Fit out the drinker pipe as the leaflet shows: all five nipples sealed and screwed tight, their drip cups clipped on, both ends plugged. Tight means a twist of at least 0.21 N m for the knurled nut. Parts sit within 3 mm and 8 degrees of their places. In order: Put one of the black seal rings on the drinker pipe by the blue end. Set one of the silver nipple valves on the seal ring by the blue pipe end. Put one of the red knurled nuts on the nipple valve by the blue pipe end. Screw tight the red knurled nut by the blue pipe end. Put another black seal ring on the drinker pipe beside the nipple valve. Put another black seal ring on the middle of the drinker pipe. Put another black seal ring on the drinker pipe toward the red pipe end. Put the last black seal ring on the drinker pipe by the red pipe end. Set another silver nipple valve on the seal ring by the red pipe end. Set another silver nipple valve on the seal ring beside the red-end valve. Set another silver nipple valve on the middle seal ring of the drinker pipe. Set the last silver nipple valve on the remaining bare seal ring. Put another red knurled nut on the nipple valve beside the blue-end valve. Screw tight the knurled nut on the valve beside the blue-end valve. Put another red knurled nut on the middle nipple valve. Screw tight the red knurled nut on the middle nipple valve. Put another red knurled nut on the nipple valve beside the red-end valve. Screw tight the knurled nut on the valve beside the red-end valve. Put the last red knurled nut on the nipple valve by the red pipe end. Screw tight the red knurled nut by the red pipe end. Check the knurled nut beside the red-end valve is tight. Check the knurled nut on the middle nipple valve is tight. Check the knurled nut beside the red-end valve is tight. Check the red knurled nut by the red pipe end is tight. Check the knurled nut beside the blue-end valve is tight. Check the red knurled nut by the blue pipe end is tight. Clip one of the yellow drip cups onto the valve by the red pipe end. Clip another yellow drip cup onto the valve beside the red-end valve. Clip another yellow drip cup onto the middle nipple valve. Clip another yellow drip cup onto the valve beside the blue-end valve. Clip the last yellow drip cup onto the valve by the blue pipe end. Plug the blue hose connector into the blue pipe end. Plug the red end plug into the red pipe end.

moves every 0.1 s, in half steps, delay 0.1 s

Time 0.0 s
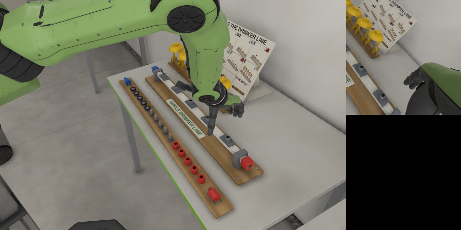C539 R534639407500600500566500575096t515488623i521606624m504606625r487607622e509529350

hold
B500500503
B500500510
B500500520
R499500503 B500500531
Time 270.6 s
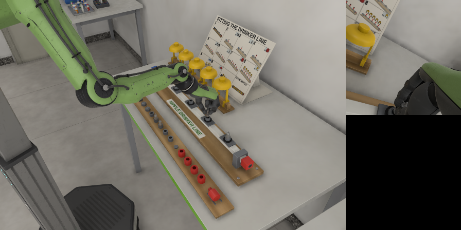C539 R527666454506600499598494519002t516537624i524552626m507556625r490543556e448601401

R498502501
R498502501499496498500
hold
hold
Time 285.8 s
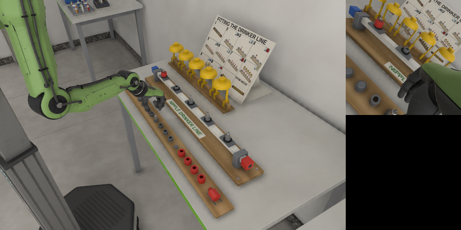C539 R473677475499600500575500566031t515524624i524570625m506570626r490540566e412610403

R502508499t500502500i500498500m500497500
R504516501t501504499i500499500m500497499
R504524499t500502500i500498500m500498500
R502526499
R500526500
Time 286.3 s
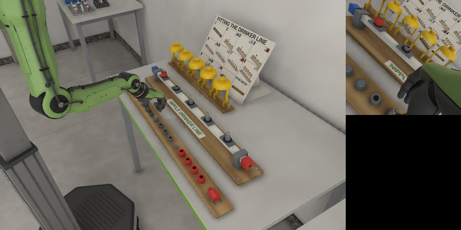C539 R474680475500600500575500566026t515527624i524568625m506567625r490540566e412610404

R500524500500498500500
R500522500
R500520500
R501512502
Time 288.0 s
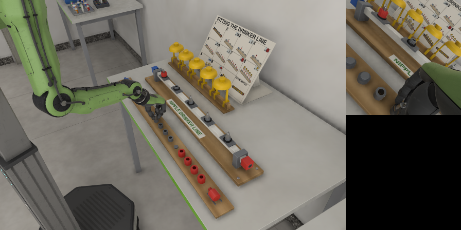C539 R474687475499600500575500566007t515534625i524556626m506556626r490540566e413611406

Rt501512497i499498498m500494498r500501498
Rr500500497
Ri499497499m500493498r500500497
R498494501i499496499m499492497r500500497
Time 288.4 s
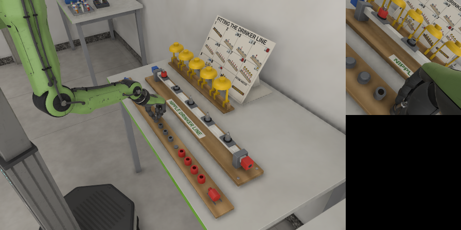C539 R474687475500600500575500566005t515537624i524556625m507557626r490540564e413611406

R498486501r500500497
R500472500m499492496r500500497
R500458500500502500500i499495498r500500497
R504444507r500501497
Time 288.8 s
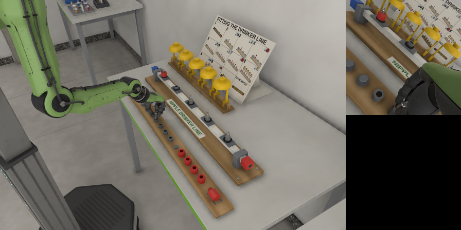C539 R474683475500600500575500566004t515537624i524556625m506556626r490540560e413611405

R508432519500502500500m500492496
R516424533
R525426547i499496499r500501498
R535438560
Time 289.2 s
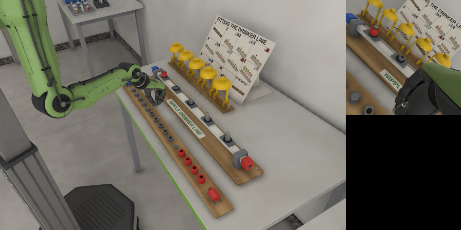C539 R476669479500600500576500565004t515537624i524555625m506556626r490541557e413610405

R543450571
R546468576500498500500
R552484580500496500500
R551494578500496500500
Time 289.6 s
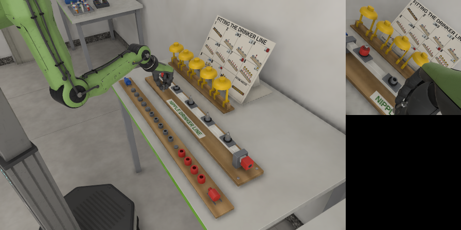C539 R485660494499600500575500566004t515537624i524555625m506556626r490542556e421612417

R550496575500496500500t501510497m499491495r500501500
R541502565500496500500t501511496
R532512551500496500500t501511497
R521522533i499495498m500491495
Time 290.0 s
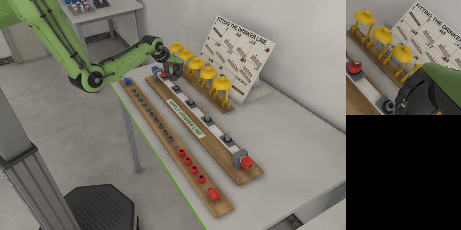C539 R494660508499600499573501568003t516537624i524556625m505555626r490543556e431609433

R509526516502498499500t500510497
R501520504
hold
R500502500
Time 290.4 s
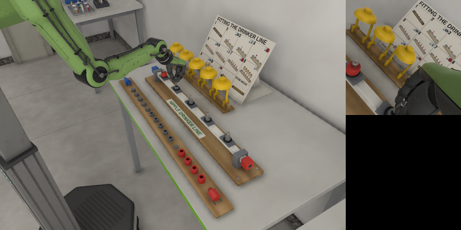C539 R496665511499600500573501569002t516538624i524556625m506553624r490543556e433608438

hold
R500500500
R499502498
R501504497501500497500
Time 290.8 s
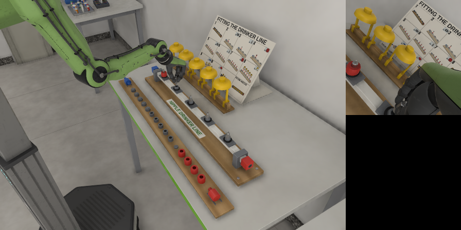C539 R496665511499600500573501569002t516538624i524556625m506553624r490543556e433608438

R503506495
R503504497503500497500
R501504497503500497500
hold
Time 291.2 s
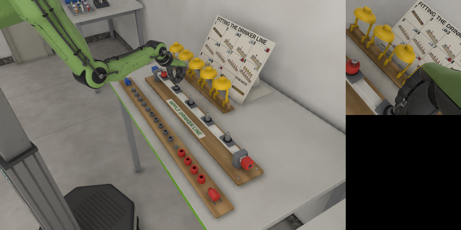C539 R497666511501600502573498569002t516538624i524556625m506553624r490543556e433608437

R499502498501498497500
R500500500503498497500
R499504498503500497500
R499506498t499511497i498494498m500495498
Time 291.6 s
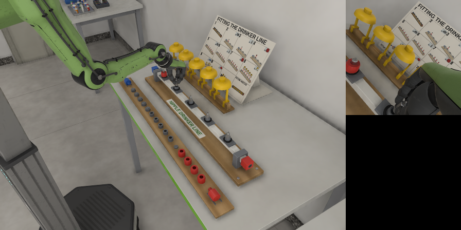C539 R497667511503600503572496569002t516538624i524556625m506553624r490543556e432608436

R499508498
hold
hold
hold
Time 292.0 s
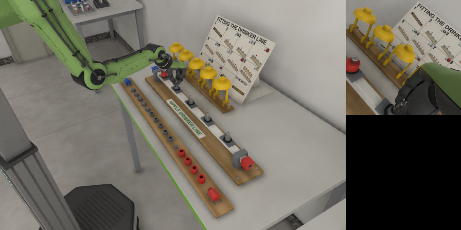C539 R497668511503600504572495569002t516538625i524556626m506553625r490543556e432609436

R499504503
R499506503499498498500
R498510501
R500510500
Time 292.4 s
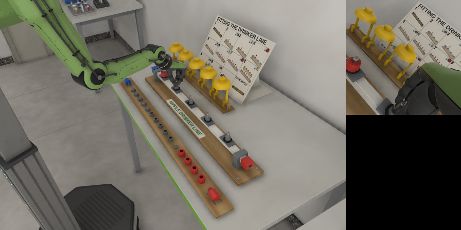C539 R497668511504600504571495570002t516538625i524556626m506553625r490543556e432609436

R500510500
R501508502t498510496m500494497
R501510502
R501510502500500500500
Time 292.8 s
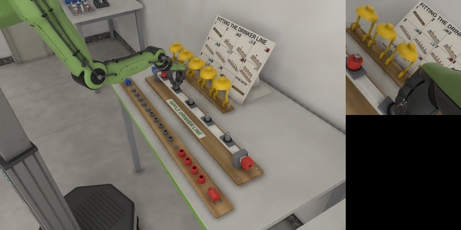C539 R497670511504600504571495570002t516537625i524556625m506553625r490543556e432608437

hold
hold
R500506500t499509498i499496499m500497499
R499504498t499503499i500499499m500499499
Rt500499500i500501500m500501500
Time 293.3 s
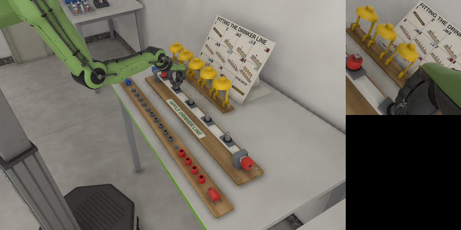C539 R497670511504600504571494570002t516536625i524555625m506552624r490543556e432608437

Rt500498500i500502500m500502500
Rt500497500i500503500m500504501
Rt500496500i500504500m500505501
Rt500488499i500512499m500517501r500498504
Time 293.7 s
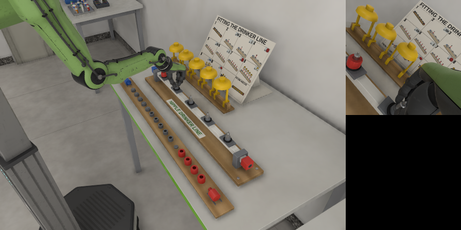C539 R497671511504600504571494570007t516534625i524558625m506553623r490543556e432608437

Rt500491500i500511500m500520502r500499505
R501496502i500507500m500518501r500499505
R501484502t499499500m500504501r500499506
R501470502m500497500
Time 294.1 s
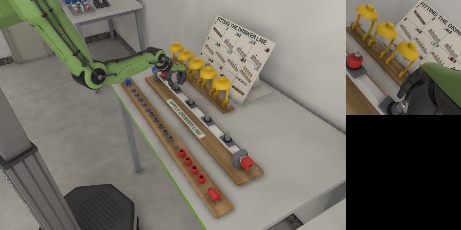C539 R497671511504600504571495570032t516524625i524569625m506572625r490542561e432608437

R500460500500502500500r500499503
R500452492501504502500r500500502
R497450476499506503500m500499500r500500501
R494462452497510503500
